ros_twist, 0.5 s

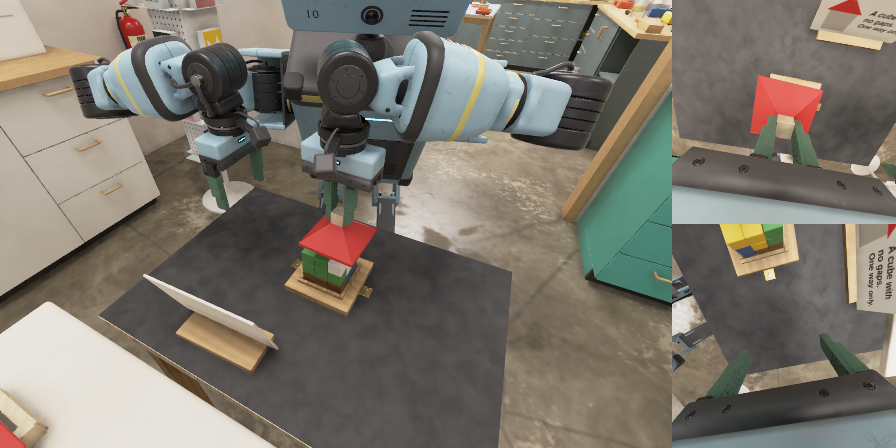R 395 -219 175, 0 0 -100, 94 -33 0, 95. L 477 -19 202, 2 0 -100, -37 -93 0, 21. Base. Camera 864 13 523, -75 -7 -66, -12 99 2

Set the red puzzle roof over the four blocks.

right_twist: {linear: {x: 0.000, y: 0.000, z: 0.000}, angular: {x: 0.00, y: 0.00, z: 0.00}}
right_gripper: {position: 0.095}
left_twist: {linear: {x: -0.045, y: -0.025, z: -0.074}, angular: {x: 0.01, y: 0.00, z: 0.06}}
left_gripper: {position: 0.010}
cmd_vel: {linear: {x: 0.000, y: 0.000}, angular: {z: 0.000}}
